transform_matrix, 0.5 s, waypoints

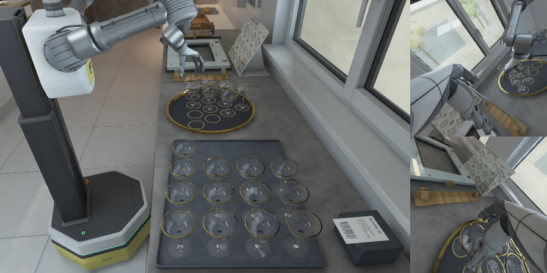R 583 69 143, 0 1 -100, 92 40 0, 104, tips 9 -10 133, 25 112 135, 7 112 135, -11 113 131. L 517 348 384, 23 -21 -95, -71 63 -31, 104, tips 9 10 133, 25 -112 135, 6 -113 135, -11 -113 131. Base. Camera 227 -1237 704, 26 77 -58, 95 -32 0
right matrix: -0.399 0.917 -0.001 0.583 0.917 0.399 0.007 0.069 0.007 0.002 -1.000 0.143; gripper: 0.104; thumb: 0.009 -0.010 0.133; index: 0.025 0.112 0.135; middle: 0.007 0.112 0.135; ring: -0.011 0.113 0.131
left matrix: -0.666 -0.709 0.231 0.517 -0.746 0.632 -0.209 0.348 0.003 -0.311 -0.950 0.384; gripper: 0.104; thumb: 0.009 0.010 0.133; index: 0.025 -0.112 0.135; middle: 0.006 -0.113 0.135; ring: -0.011 -0.113 0.131
base: 0.000 0.000 0.000

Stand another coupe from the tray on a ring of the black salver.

right matrix: -0.084 0.996 0.005 0.608 0.996 0.084 0.002 -0.113 0.002 0.005 -1.000 0.188; middle: 0.006 0.112 0.135
left matrix: -0.666 -0.709 0.231 0.517 -0.746 0.633 -0.208 0.348 0.002 -0.311 -0.951 0.384; middle: 0.007 -0.113 0.135
